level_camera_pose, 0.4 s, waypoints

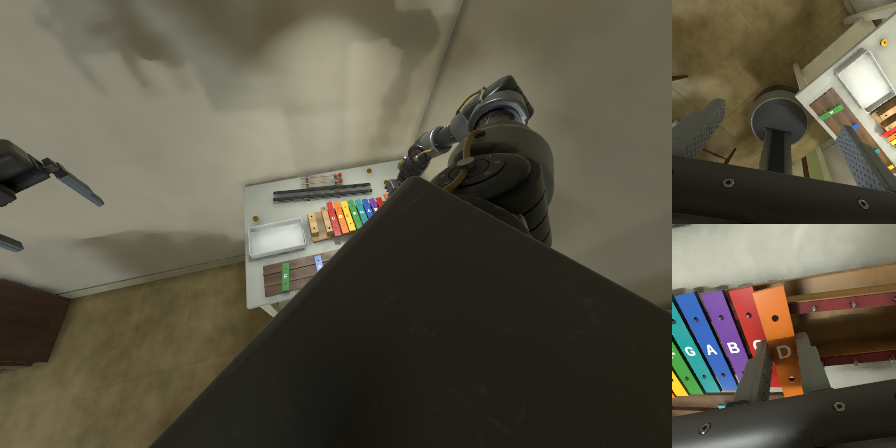R 231 746 581, -21 98 -5, 95 22 24, 24. L -473 314 209, 0 100 0, 66 0 75, 110. Base. Head -49 57. Camera 817, 0 84 54, 100 0 0
R558686395479598495595522524024 L382579302500600500566500575110 B500500500 E500500

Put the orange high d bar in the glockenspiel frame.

R558687395479598495595522524000 E501500
